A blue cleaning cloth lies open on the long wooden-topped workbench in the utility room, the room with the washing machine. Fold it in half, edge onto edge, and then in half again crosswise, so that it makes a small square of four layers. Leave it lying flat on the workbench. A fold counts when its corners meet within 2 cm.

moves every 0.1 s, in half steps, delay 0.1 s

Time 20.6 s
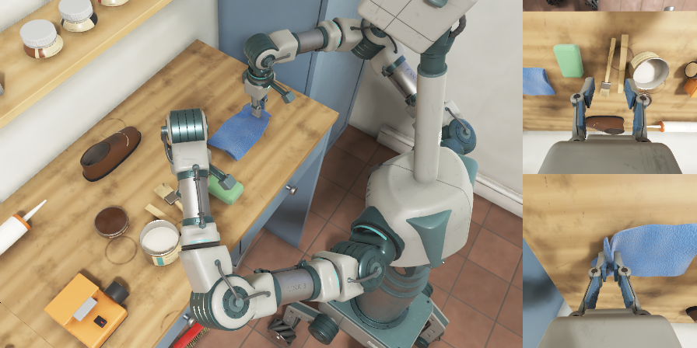C555 R513753474503600505442506419008e586709502 L477727392500600500440500420050e497710322

hold
hold
hold
R486472475505500496500
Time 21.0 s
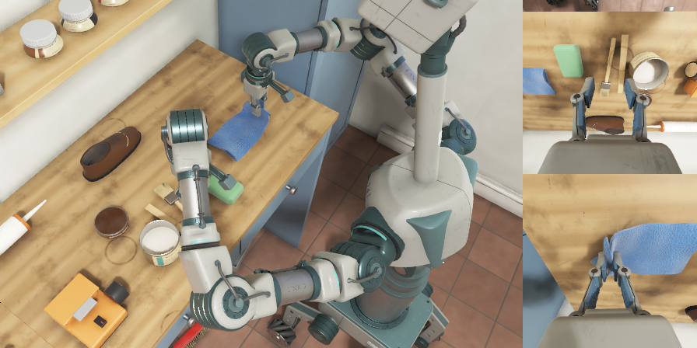C555 R513752474504600505442507419008e586708501 L477727392500600500440500420050e497710322

R469450452510500492500
R462452439515500490500
R464472443519498488500e440484388
R466504449519498488500e448494391
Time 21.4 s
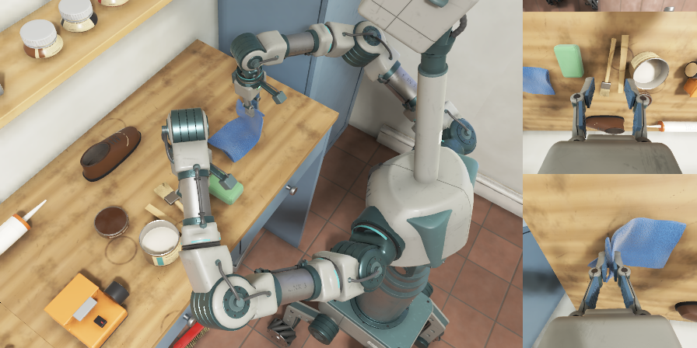C555 R508745466509599511442514420008e578705488 L477727392500600500440500420050e497710322

R470532454517500489500
R478544464517500489500
R486544475515500490500
R495526487
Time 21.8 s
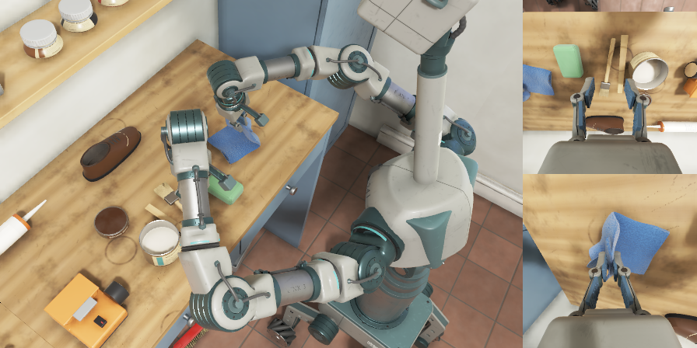C555 R500750456518595524444530422008e567707469 L477728391500600500440500420050e497710322

hold
R505498502501500502500
hold
hold
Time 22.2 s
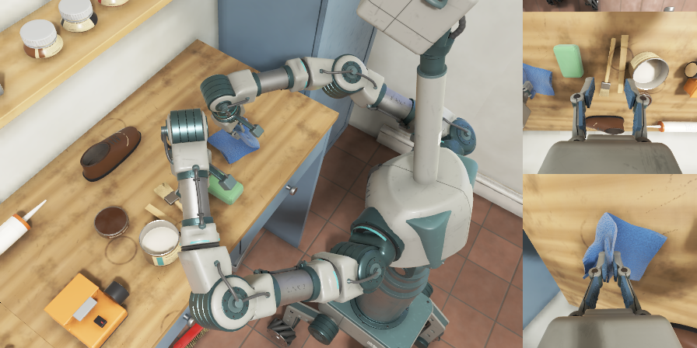C555 R499754454520594527445534424008e565709465 L477727392500600500440500420050e497709322

R503498497493500505514
R500496494485500510532
R496494491482500513500
R495494487482500513538
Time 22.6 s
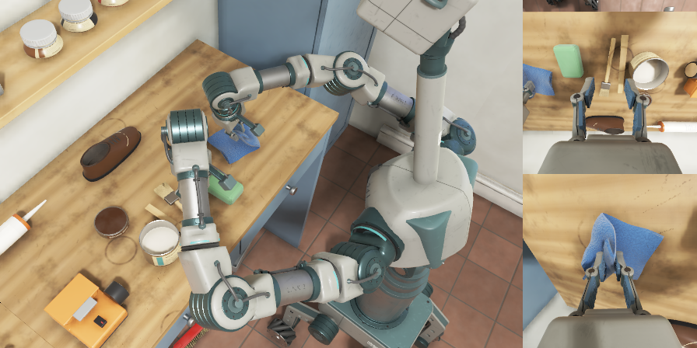C555 R499753454516596522444528422021e566708468 L477727392500600500440500420050e497709322

R494494485482500513500
R494490485482500513509
R495474487485500512500
R497450493488500509500
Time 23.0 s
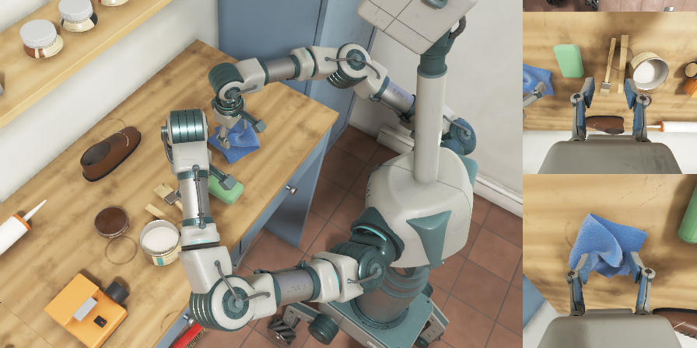C555 R497753451507599509442511419065e569708474 L477727392500600500440500420050e497710322

R504426500490500508500
R512416508490500508500
R512442508493500505500
R507478506
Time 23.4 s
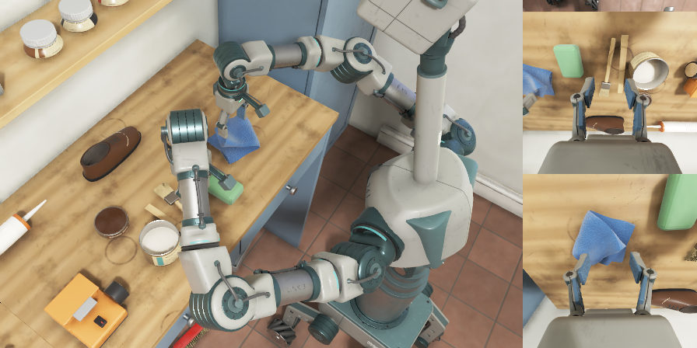C555 R496739450500600501442501419065e571703474 L477727391500600500440500420050e497710322

R503498501
hold
hold
hold
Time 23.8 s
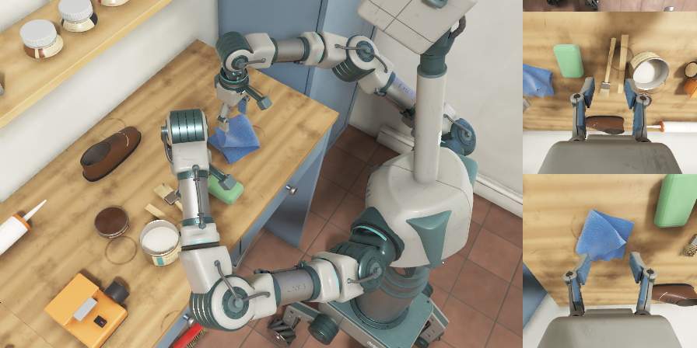C555 R497736451500600500441500419065e572702474 L477728392500600500440500420050e497710322

R490518530500504500509
R473540559500510500518
R467550572500512500500
R470550567500510500500
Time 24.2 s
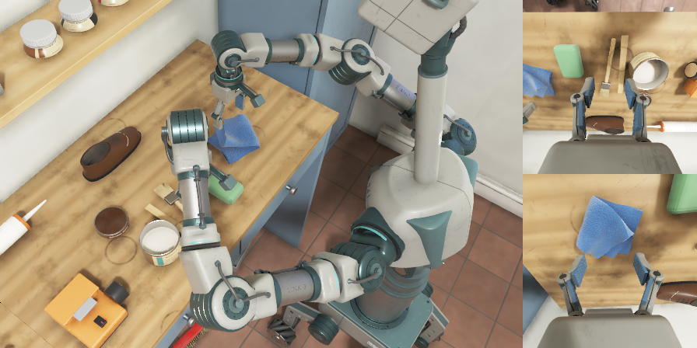C555 R492742459501600500438500422083e570706475 L477728392500600500440500420050e497710322

R485560540501506502500
R499572513
R505566502e500522523
R504548500500500500489e498516507
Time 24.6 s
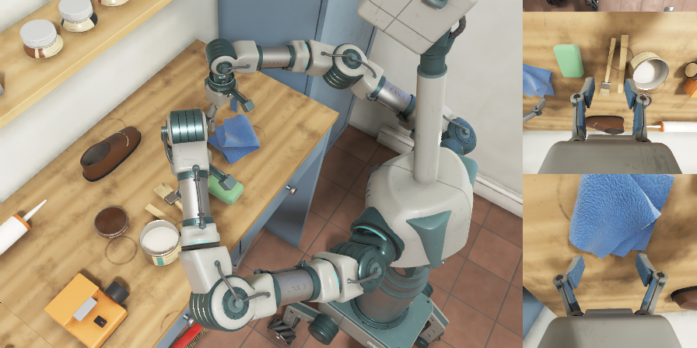C555 R489756466500600500435500424083e568713479 L477727392500600500440500420050e497710322

R500520496e493516492
R496500491500500500477
R496490489
R496494491500500500490
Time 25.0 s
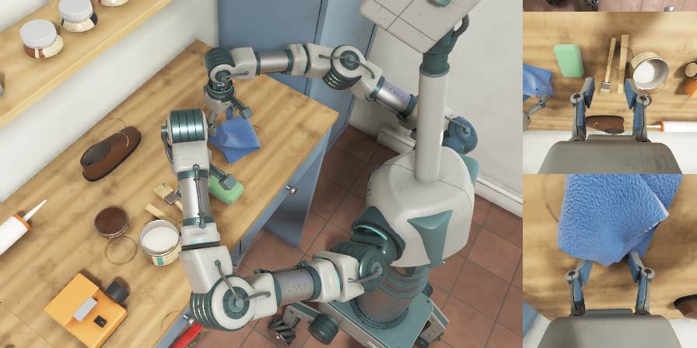C555 R488760465500600500435500424060e568715479 L477727392500600500440500420050e498709322

R496494491500500500490
R496494489501500502490
R496494489501500502490
R496496491500500500491
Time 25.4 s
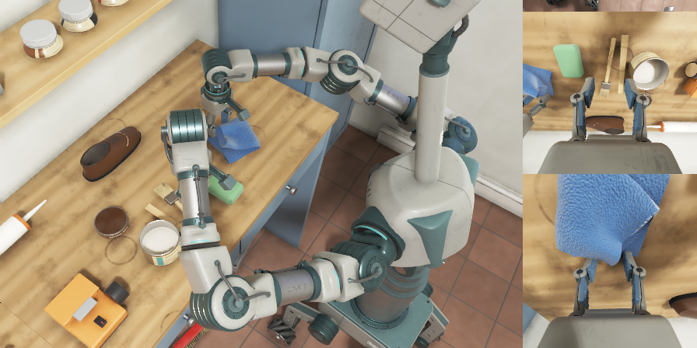C555 R486759463500600500435500424040e566715476 L477728392500600500440500420050e498709322

hold
R504498499
hold
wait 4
R507498502
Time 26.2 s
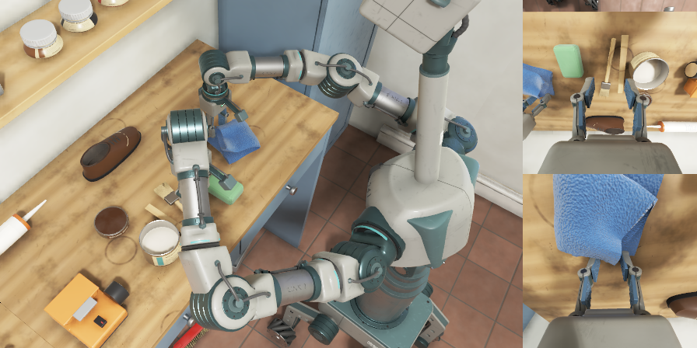C555 R485759462500600500435500424034e565716473 L477727392500600500440500420050e498709322

hold
hold
R506498500
hold
R504496499500500500490
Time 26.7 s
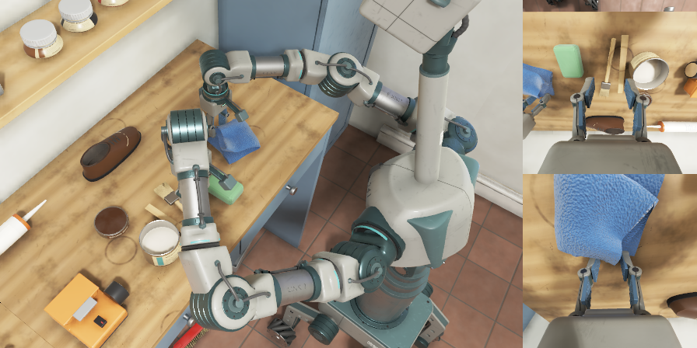C555 R485759462500600500435500424034e565716473 L477727392500600500440500420050e498709322

R500494494
R498494490500500500490
R498494488501500502490
R498496490501500502490
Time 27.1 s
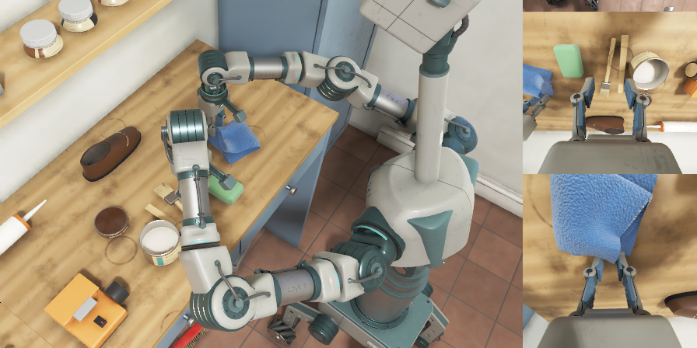C555 R484758461501600500435500424019e564716471 L477728392500600500440500420050e498709322

R500496494500500500493
R500498496500500500494
hold
R506494498500498500500
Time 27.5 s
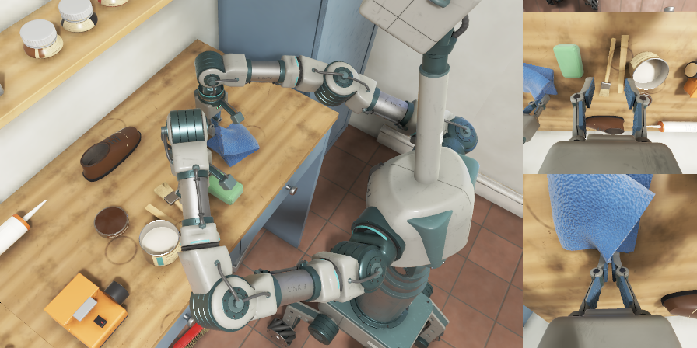C555 R483758460500600500435500424004e562717467 L477728392500600500440500420050e498709322

R507484497500494500500
R509482496
R508488499501496502490
hold
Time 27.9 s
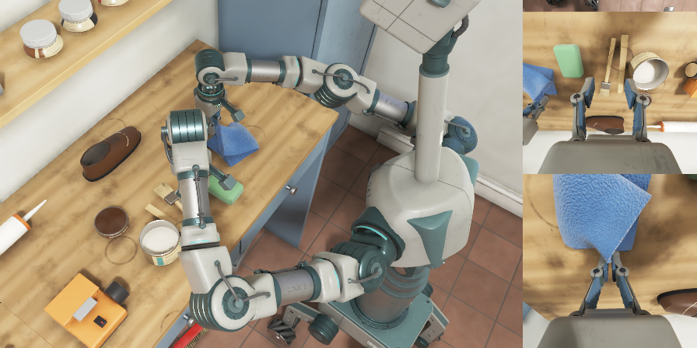C555 R483756459500600500437500422004e562717465 L477727391500600500440500420050e498709322

hold
R508498499
hold
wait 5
R506492493490494508500
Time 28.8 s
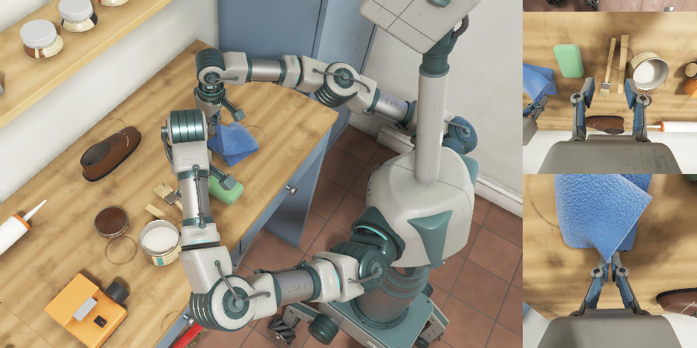C555 R483756459500600500438500422003e562716465 L477727392500600500440500420050e498709322

R505486485482488513500
R504484483476484516500
R502488482476484516500
R502492489485490510500
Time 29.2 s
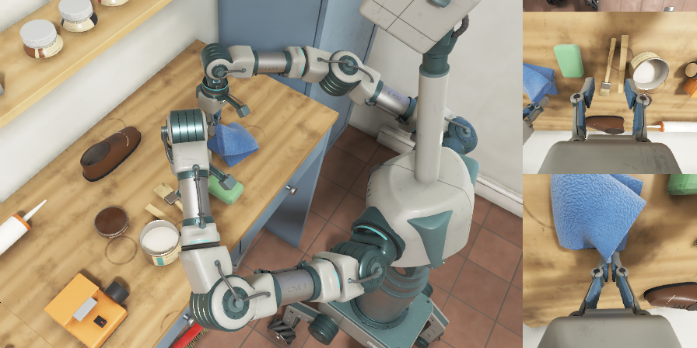C555 R482754456492599487445485418003e565715474 L477727392500600500440500420050e498709322

R505496496
hold
hold
hold
hold
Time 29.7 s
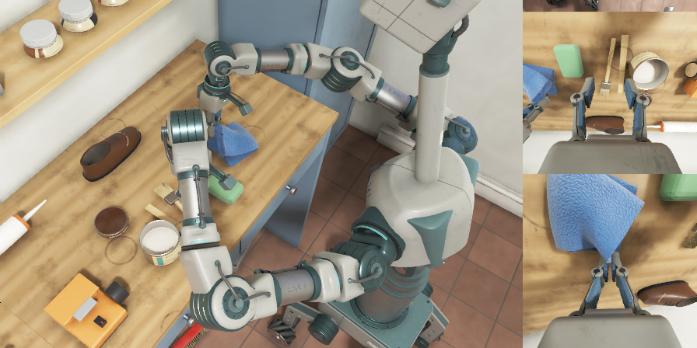C555 R482753455489598482448479417003e567715478 L477727392500600500440500420050e498709322

hold
R504496499
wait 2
R504498500
hold
R505500496499496503500
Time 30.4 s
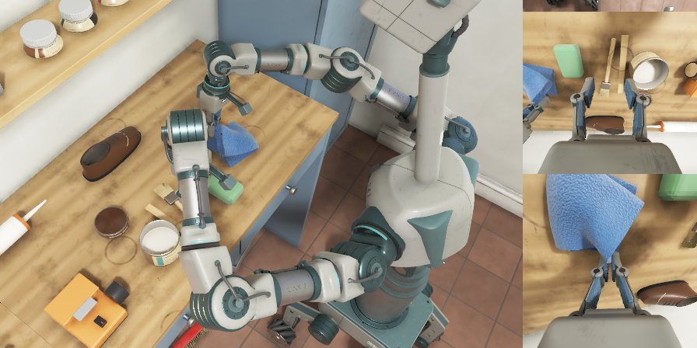C555 R482753455489598482448479417003e567715477 L477727392500600500440500420050e498709322

R504500488495490504500
R503504486493488505500
R504512488493490505500
R505512492494492502500
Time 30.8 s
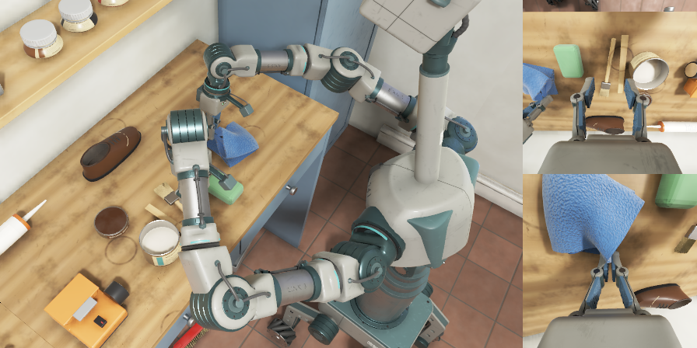C555 R482754453488597479454476415003e567716478 L477727392500600500440500420050e498709322

hold
hold
hold
hold
R496498501497502503500
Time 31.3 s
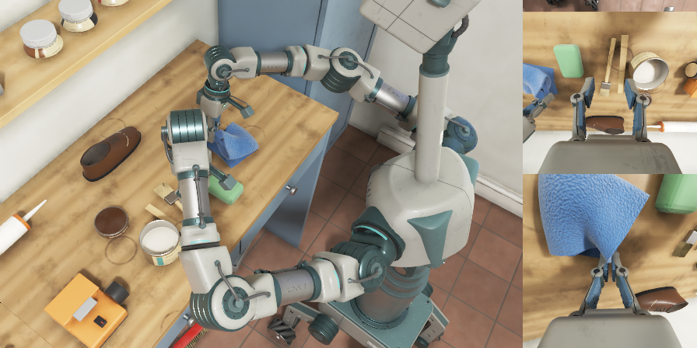C555 R482756452489597476456474414003e567717479 L477727392500600500440500420050e498709322

R488498502493506505500
R488500502493508505500
R490498502495506504514
R493494505497504503500
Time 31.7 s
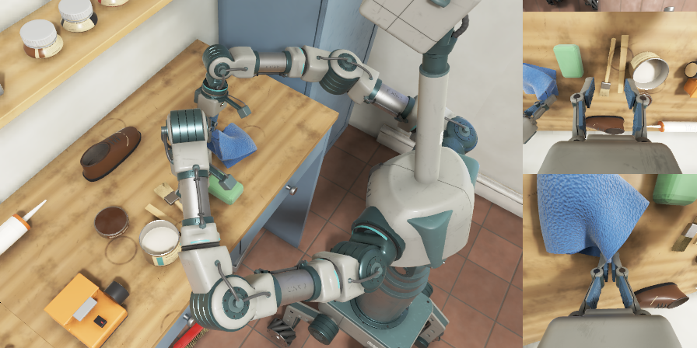C555 R479756452486595474454470417003e566719479 L477728392500600500440500420050e498709322

R497490503497502503529
R498490505497500503500
R495488508495500504514
R492478514493500503500
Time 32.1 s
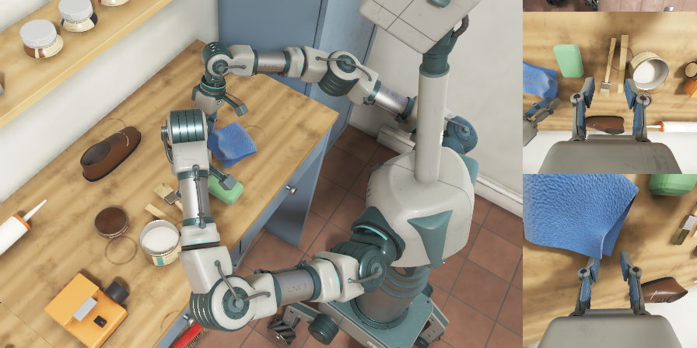C555 R477755453484594471453467418036e565719478 L477727392500600500440500420050e498709322

R496464519494500502504
R516448520502504499500
R537436518511508496504
R548430518516508492500
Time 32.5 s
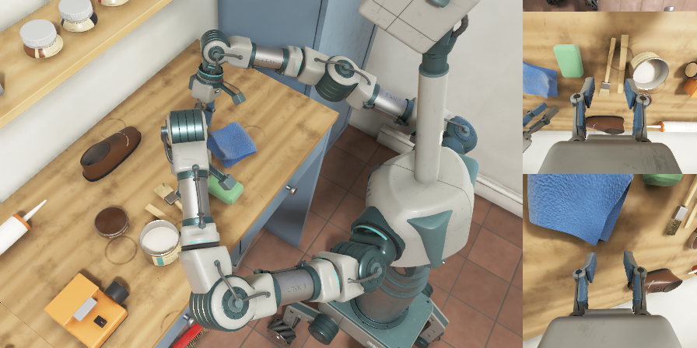C555 R476748457483594469452465420045e564717473 L477728392500600500440500420050e498709322

R547436516515508490500
R531462508511506494500
hold
hold
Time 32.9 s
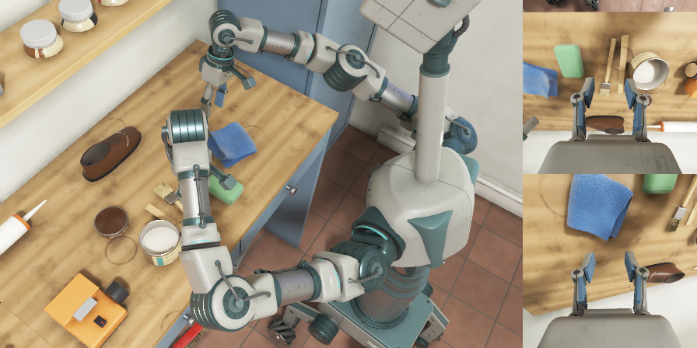C555 R483736460486597480446475419049e568709473 L477727392500600500440500420050e498709322

R506498500
hold
hold
hold
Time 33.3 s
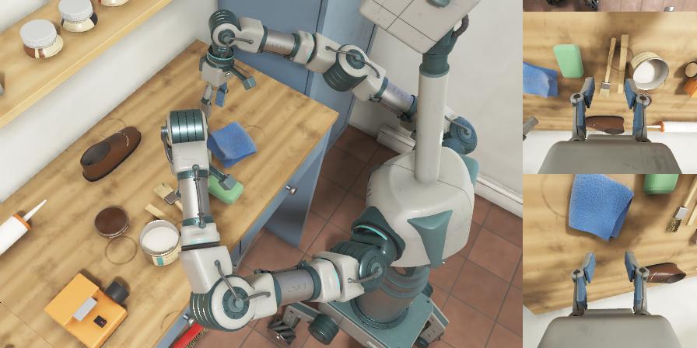C555 R483736460487597480446476419049e568709472 L477728392500600500440500420050e498709322

hold
hold
R508500499
hold
hold
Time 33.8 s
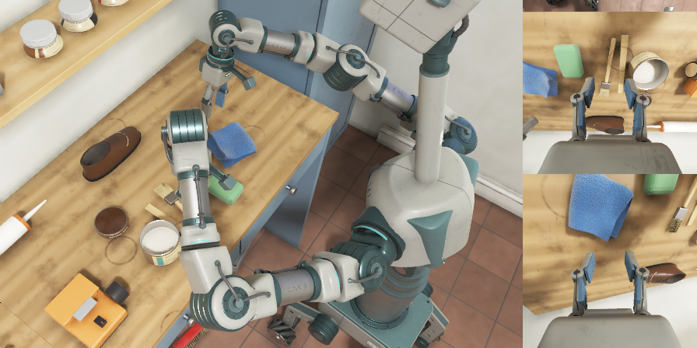C555 R483736460487597480446476419049e568709473 L477727392500600500440500420050e498709322

hold
R532490516502500499500 L506500528503500497497
R558480534505500496500 L510506560505498496494
R575472551507502495500 L514510587505498496500
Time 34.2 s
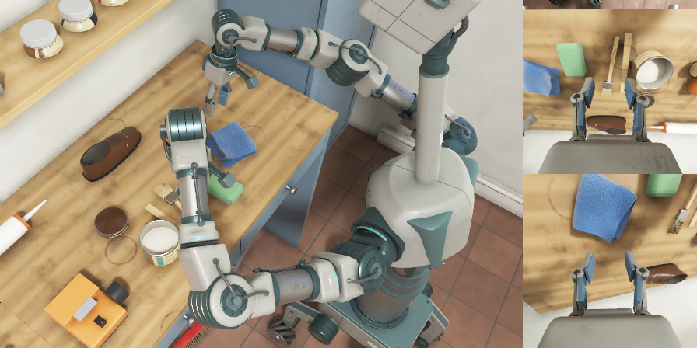C555 R487735462487597482446478419049e570708476 L477728395501600502440502420047e497709323

R586472557508502493500 L513514598507498495497
R596472562510502492500e563474564 L514522606509496495500
R599474563510502492500e568474560 L515526612511496494497e487494578
R601478564510502492500e568482556 L513530615511496494500e489494577
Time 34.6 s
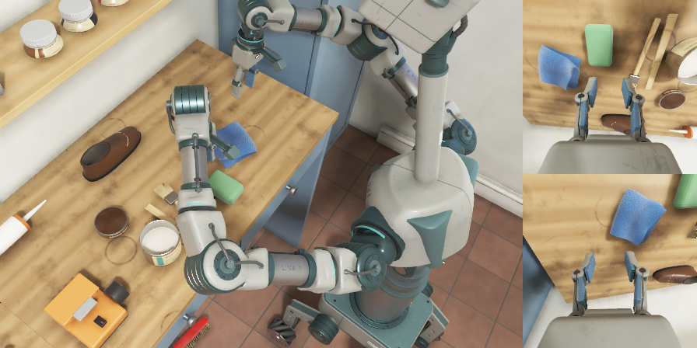C555 R505730474491599488444485419049e583702493 L480733417505600506442508419039e494706337

R601478564512502491500e568486551 L513532615511496494500e489500583
R595484560509502490500e562494545 L513536608511498494500e490512581
R588488557509500490500e557498538 L510534601511498496500e492514576
R576494548507500491500e550500530 L509532586509496496500e495516566
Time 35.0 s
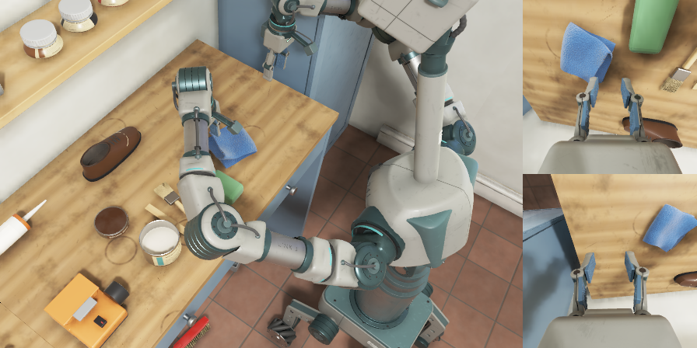C555 R525727488496600496442494419049e600698506 L482741441510599512444516419038e492705354

R564494538506502493500e544494520 L510526571509496496500e496514557
R538496522e524494508 L507516540
hold
R504498499501500497500
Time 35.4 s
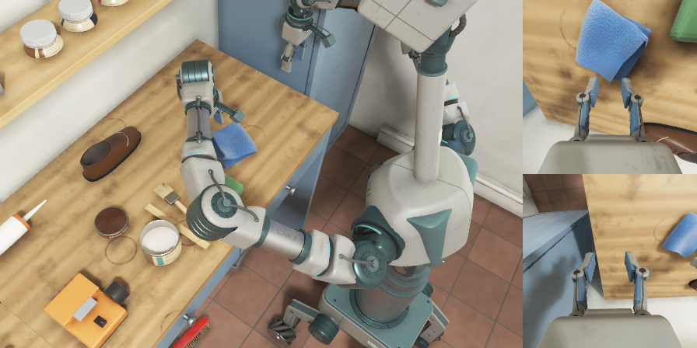C555 R535726495499600499441499419049e611697511 L484746454512598517446520418038e491707365

hold
hold
hold
R499496498
hold
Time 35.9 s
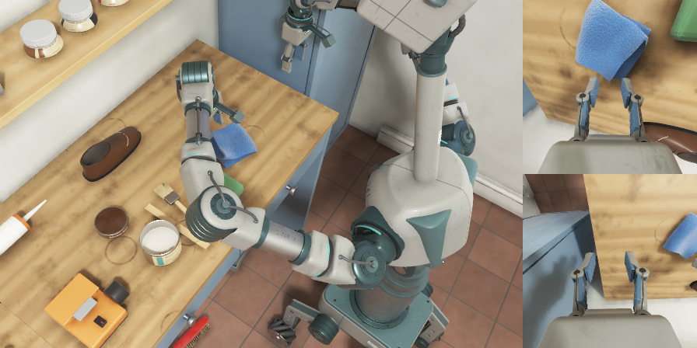C555 R535726495500600500441500419049e611696510 L484746453512598517446521419038e491708365

R499496498
hold
hold
hold
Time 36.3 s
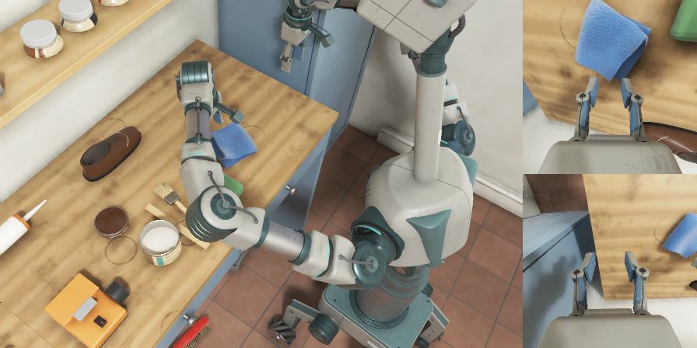C555 R534726495500600500441500419049e610696510 L484746453512598517446521419038e491708365

L503528497502514499500
L504556494504526499500
L504558494502518499500
L503542497502506499492
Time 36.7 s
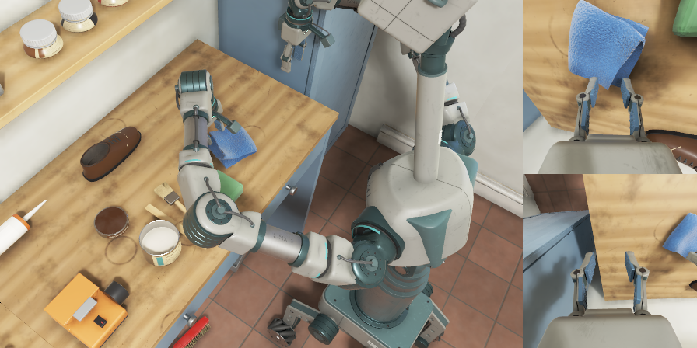C555 R534726495500600500441500419049e610696510 L484754453514597517437523426038e489712364

L500520496503502497500
L497504493506500493490
L495500491510500492490
L495500491512500491490e495512481
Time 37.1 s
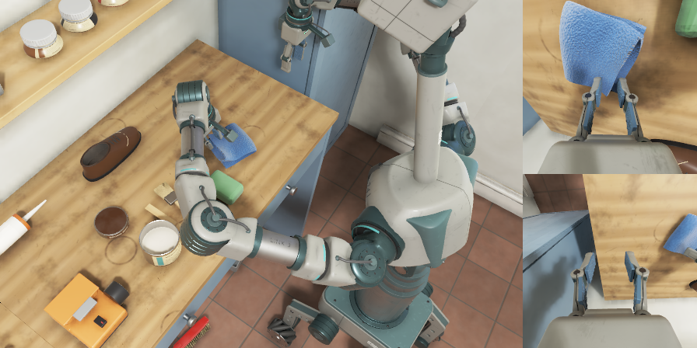C555 R535726495500600500441500419049e610696510 L483758452518596521437527427023e488716361

L496500491513500489500
L497500493513500489500
L498502494508500493500
L499496498
